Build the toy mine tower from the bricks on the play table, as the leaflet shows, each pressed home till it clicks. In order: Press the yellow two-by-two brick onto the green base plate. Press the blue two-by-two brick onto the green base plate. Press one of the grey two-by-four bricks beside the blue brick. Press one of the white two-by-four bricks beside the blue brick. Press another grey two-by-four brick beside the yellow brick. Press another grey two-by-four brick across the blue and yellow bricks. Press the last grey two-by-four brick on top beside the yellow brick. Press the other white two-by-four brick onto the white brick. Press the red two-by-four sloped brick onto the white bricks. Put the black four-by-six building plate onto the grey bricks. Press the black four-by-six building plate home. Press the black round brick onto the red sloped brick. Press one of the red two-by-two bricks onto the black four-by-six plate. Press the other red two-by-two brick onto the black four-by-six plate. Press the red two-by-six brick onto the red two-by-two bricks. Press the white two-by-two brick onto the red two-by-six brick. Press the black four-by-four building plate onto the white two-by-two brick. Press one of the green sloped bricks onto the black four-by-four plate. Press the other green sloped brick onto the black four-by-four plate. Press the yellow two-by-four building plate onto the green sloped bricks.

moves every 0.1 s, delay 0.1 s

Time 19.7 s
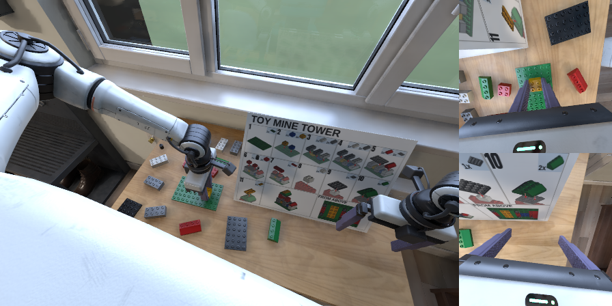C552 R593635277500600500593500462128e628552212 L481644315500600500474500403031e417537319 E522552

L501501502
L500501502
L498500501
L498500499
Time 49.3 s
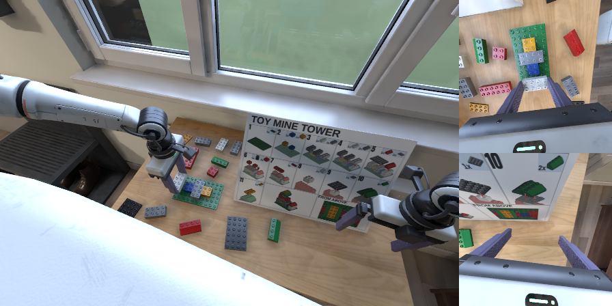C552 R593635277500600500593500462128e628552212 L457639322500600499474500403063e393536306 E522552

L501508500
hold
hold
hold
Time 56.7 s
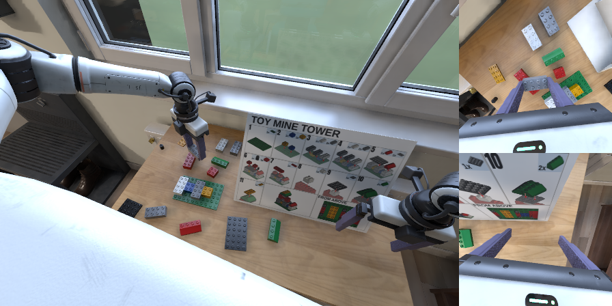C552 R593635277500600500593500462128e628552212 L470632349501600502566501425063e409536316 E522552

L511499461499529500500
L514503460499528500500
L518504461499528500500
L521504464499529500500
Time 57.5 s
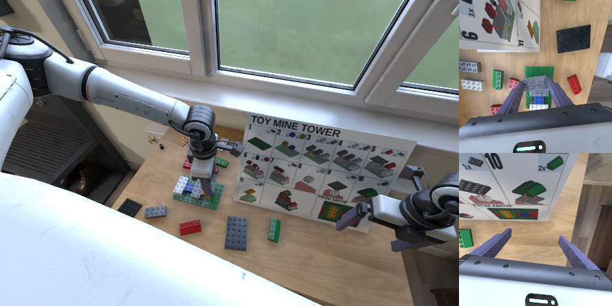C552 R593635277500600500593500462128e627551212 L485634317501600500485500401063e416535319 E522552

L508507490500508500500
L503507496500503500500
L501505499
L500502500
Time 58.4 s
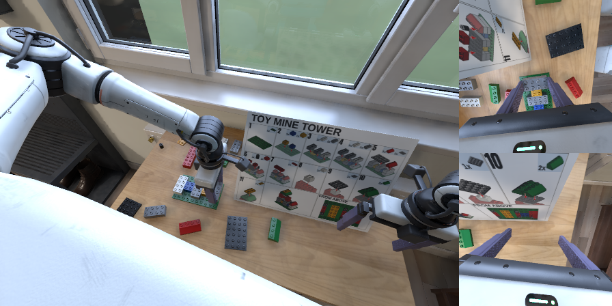C552 R593634277500600500593500462128e628551212 L489638314501600500474500403063e422536321 E522552

L500507501500500499500
L500503500
hold
hold
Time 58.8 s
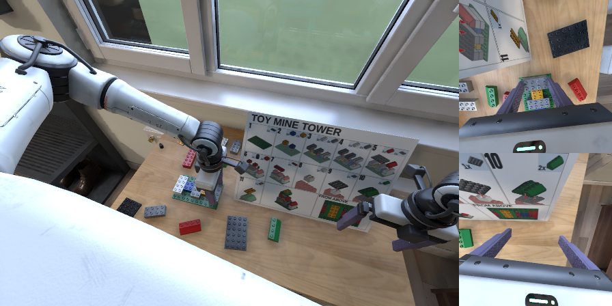C552 R593634277500600500593500462128e628551212 L489642314502600499474500403063e422538321 E522552

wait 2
L500501500
L500503500
L500505500
L501507500
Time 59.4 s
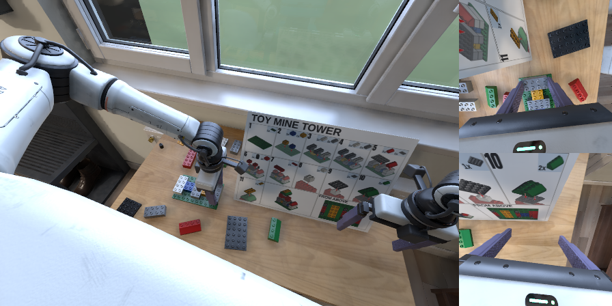C552 R593634277500600500593500462128e628551212 L489642314502600499474500403063e422539321 E522552

L500508500
L500511500
L500512500
hold
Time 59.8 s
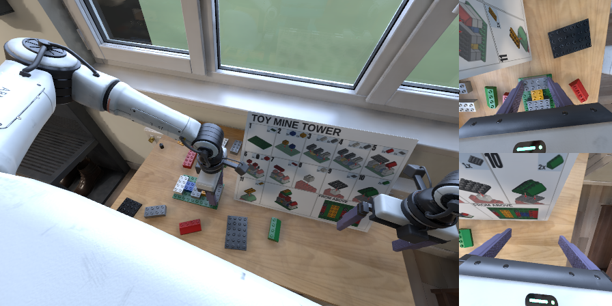C552 R593634278500600500593500462128e628551212 L489644314501600500474500403063e423540321 E522552

hold
L500504501
L499500501500500500514
L499499501500500500510
hold
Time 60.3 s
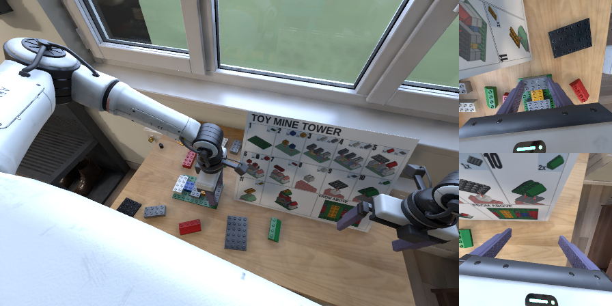C552 R593634277500600500593500462128e628551212 L488643314501600500474500403063e422539320 E522552

hold
hold
hold
L500498500
L501492499
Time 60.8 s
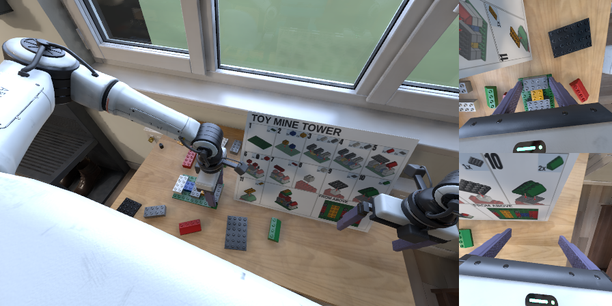C552 R593633277500600500593500462128e628551212 L488643314501600500474500403073e422539321 E522552

L501487499
L501484500
L500484500
L499485500
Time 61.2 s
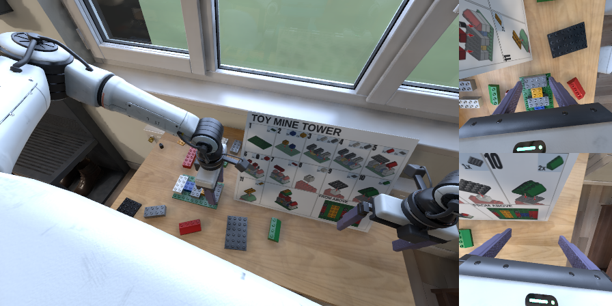C552 R593634277500600500593500462128e628551212 L489638314501600500474500403073e421537320 E522552

L496486499
Re500500500 L487489495499497500500e487491496
L475494492500494500482
L463498489500492501500
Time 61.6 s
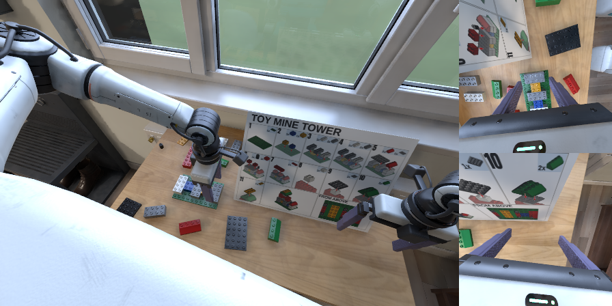C552 R593634277500600500593500462128e628551212 L486632313501600499476500403073e417533319 E522552

L455500487500490501500
L452502486500489500500
L451506484499490500500
L451508484499490501500
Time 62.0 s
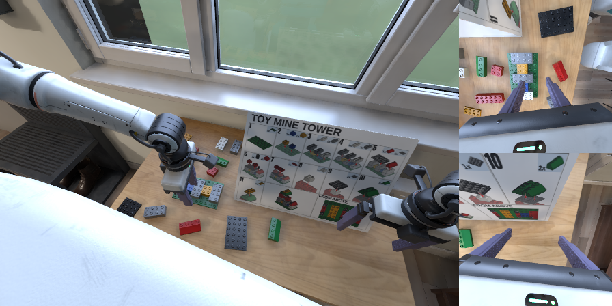C552 R593634277500600500593500462128e628551212 L467632308502600500490500400055e398533310 E522552

L452509485500490501500
L457508486500490501500e463510453
L464507488500492501500
L474508492500494501500
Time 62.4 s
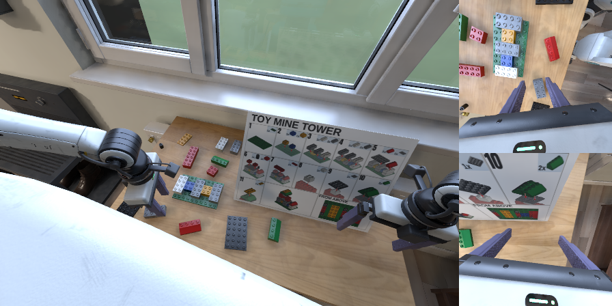C552 R593634277500600500593500462128e628551212 L447635301502600500506500400055e378537290 E522552

L486509496
L493506499499498501500
hold
L501500500500500500500
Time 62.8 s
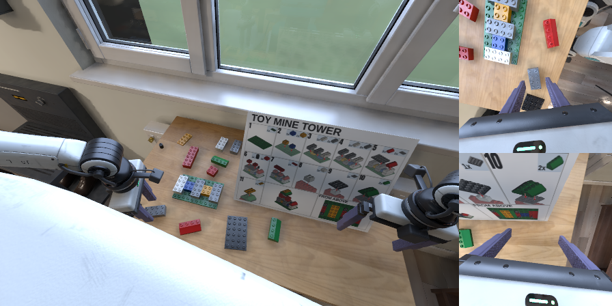C552 R593633277500600500593500462128e628551212 L439638299501600500512499401055e373537282 E522552

hold
hold
L503504501
L505509502
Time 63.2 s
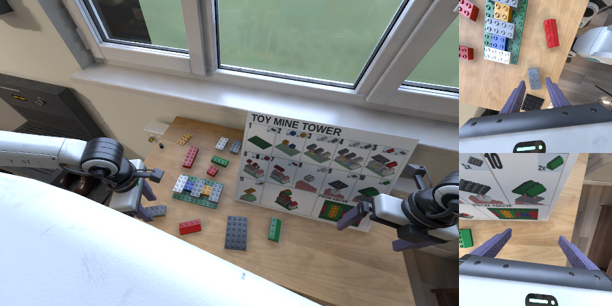C552 R593633277500600500593500462128e628551212 L439638299501600500512499401055e373537282 E522552

L504514501
L501517500
L500512500501500500500
hold
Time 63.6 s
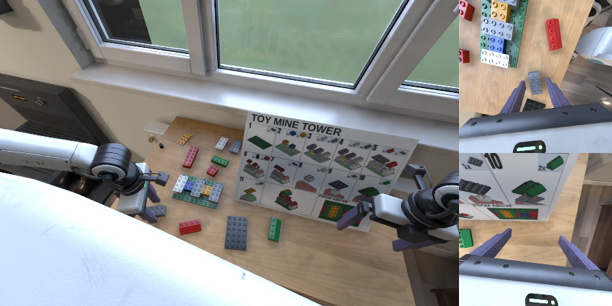C552 R593633277500600500593500462128e628551212 L440644299501600499512499401055e376539287 E522552

hold
L500499500500500500464
hold
L500500500
hold
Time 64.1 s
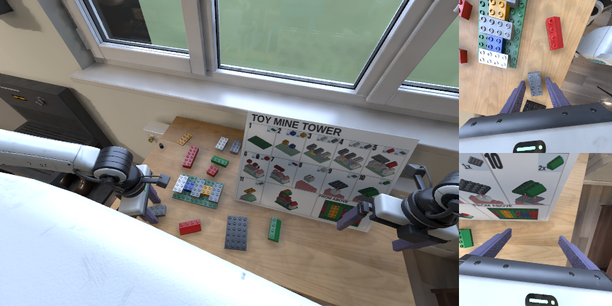C552 R593633277500600500593500462128e628551212 L440645299501600500512500401055e377539288 E522552

hold
hold
hold
hold
L501491500500499500500
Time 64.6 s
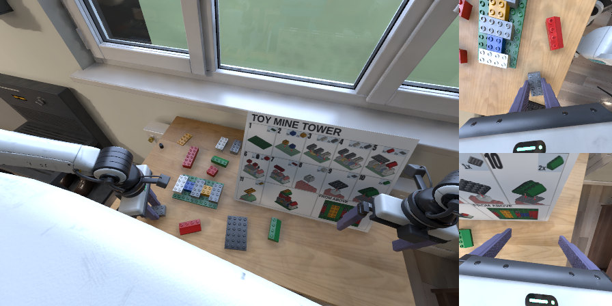C552 R593633277500600500593500462128e628551212 L440645299501600500512500401031e377539288 E522552

L503482502500497500500
L510479506500490500500
L518480510500483500500
L523483515500477500500
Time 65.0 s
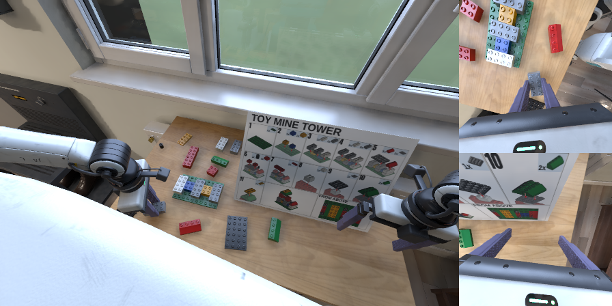C552 R593633277500600500593500462128e628551212 L443639301501600500520500402031e376538287 E522552

L526486517499473500500
L528492517500471500500
L529497517500471500500
L529500516500471500500
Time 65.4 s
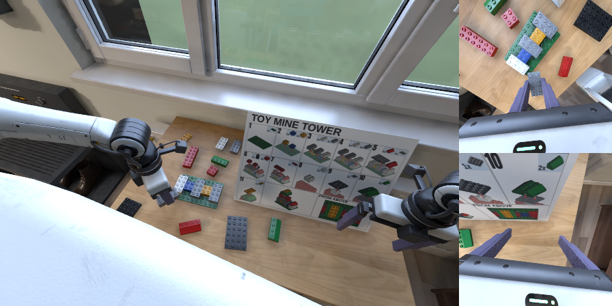C552 R593633277500600500593500462128e628551212 L454632308501600500556500417031e384538298 E522552

L528502516501471499500
L528503517501472499500
L527504517500474500500
L521505513500478500500e521503514
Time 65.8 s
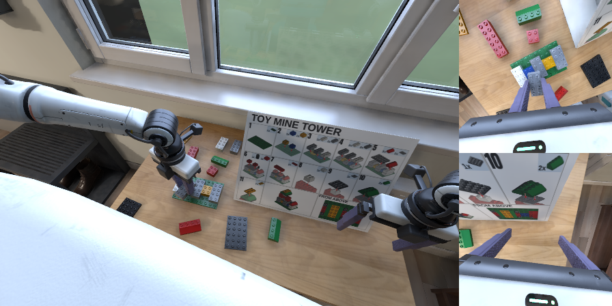C552 R593633277500600500593500462128e628551212 L467633315501600501586500449031e396540308 E522552

L514505509501484499500e513501508
L508506505501491499500
L503507501500497500500
L500505500
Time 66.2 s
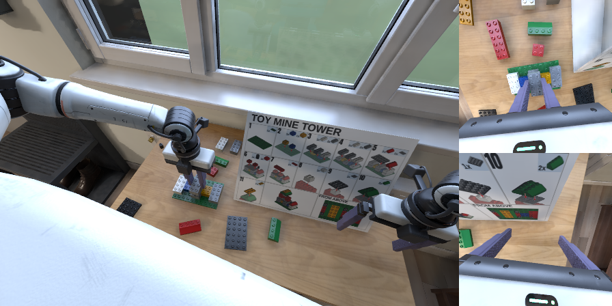C552 R593634277500600500593500462128e628551212 L473636319501600501596500473031e403542313 E522552

hold
hold
hold
L499500501500499500500
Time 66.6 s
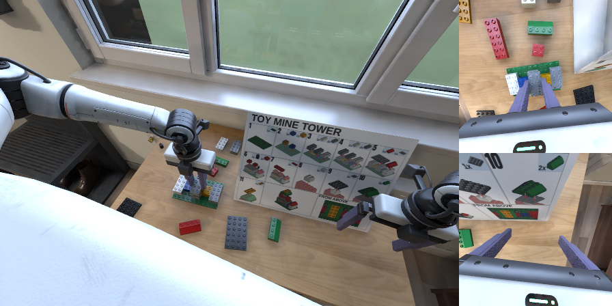C552 R593634277500600500593500462128e628551212 L473637319500600501596500473031e404542313 E522552

L498500501
hold
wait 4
L499501500
L499502500
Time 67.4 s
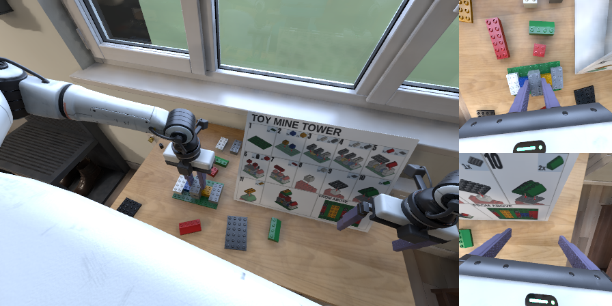C552 R593634277500600500593500462128e628551212 L473637319500600501597500474031e403542313 E522552

L499504500
L499506499
L500508499
L499511499
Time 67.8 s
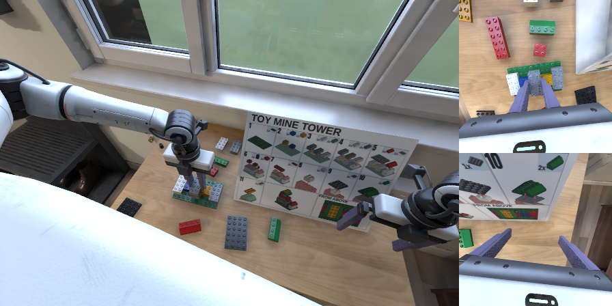C552 R593634277500600500593500462128e628551212 L473638320500600501597500474031e403543313 E522552

L499512499
hold
hold
L500504500
L500499500499500500515
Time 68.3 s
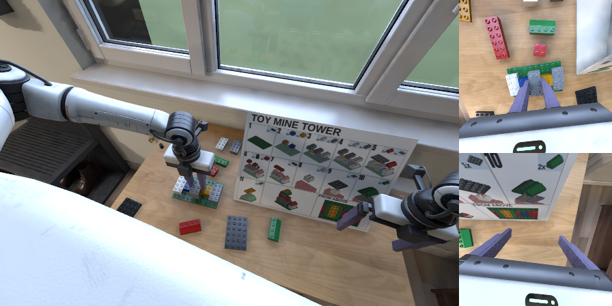C552 R593634277500600500593500462128e628551212 L473639320500600501597500474031e403543313 E522552

L500498500499500500510
hold
hold
hold
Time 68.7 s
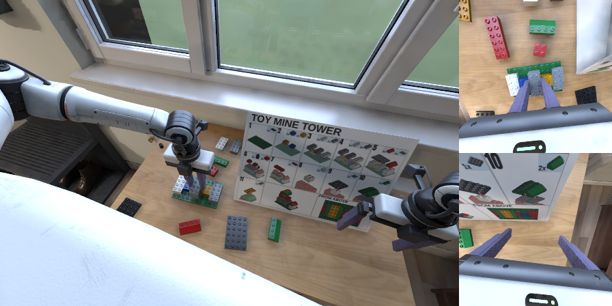C552 R593633277500600500593500462128e628551212 L473638319500600500597500474031e403543312 E522552

hold
L500498500
L499489500
L500480501
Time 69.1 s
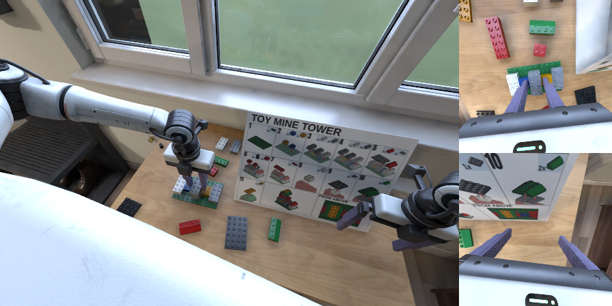C552 R593633277500600500593500462128e628551212 L473637319500600500597500474041e403543312 E522552

L503482507
L507489517500501500514
L512494531500502500500
L516497542500503500500e522496512
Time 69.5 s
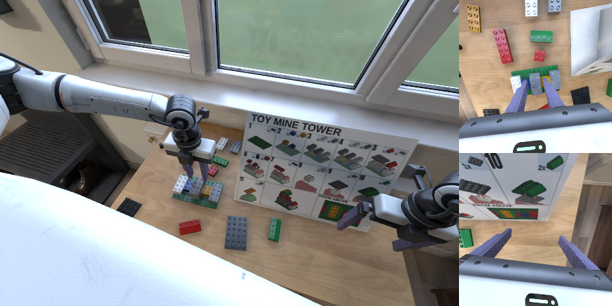C552 R593633277500600500593500462128e628551212 L475630325500600500596500473041e403540313 E522552

L518502548500503500500
L520506549500503500500
L522508549501503500500
L523508548501503500500
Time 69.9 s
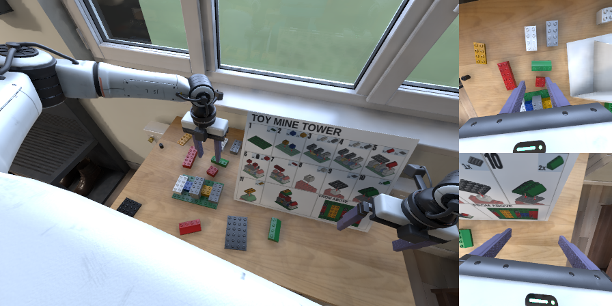C552 R593633277500600500593500462128e628551212 L483631346500600500595500469055e415540318 E522552

L525507546501503499500
L529507540501503499500
L535507528501502500500
L538507516502502500500
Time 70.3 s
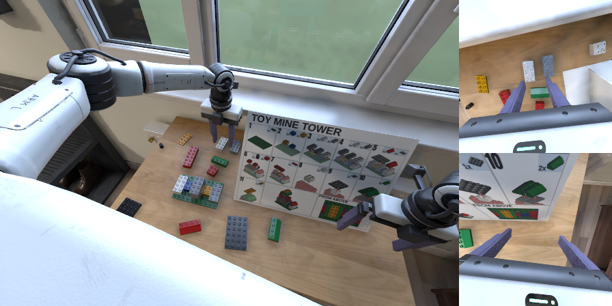C552 R593633277500600500593500462128e628551212 L496634365501600499593499465055e435545322 E522552

L530508505502502500500
L518507499
L507505498
hold
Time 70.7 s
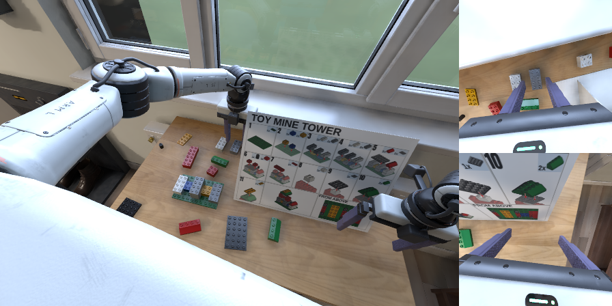C552 R593633277500600500593500462128e628551212 L507637366501600500593500463055e450548321 E522552

hold
hold
L501508501
L501515502
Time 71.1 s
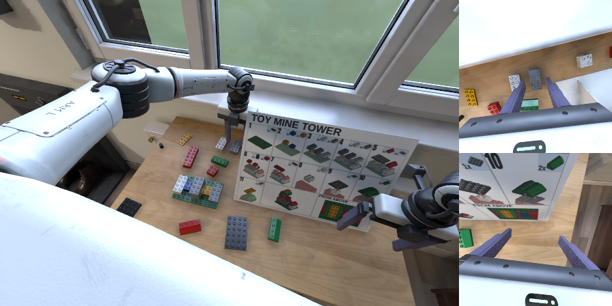C552 R593633277500600500593500462128e628551212 L507638367501600501593500463055e450549321 E522552

L500517501
L500514501
L499508500
L500503500
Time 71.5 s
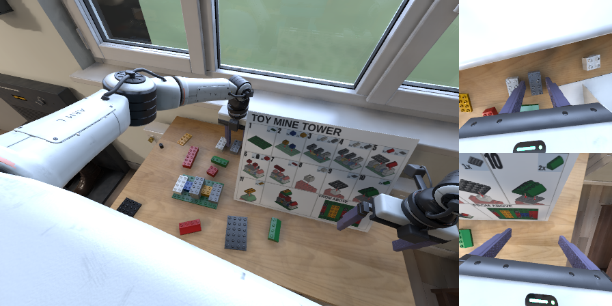C552 R593633277500600500593500462128e628551212 L507645367501600500593500463055e453552320 E522552

hold
L500500500500500500464
hold
hold
hold
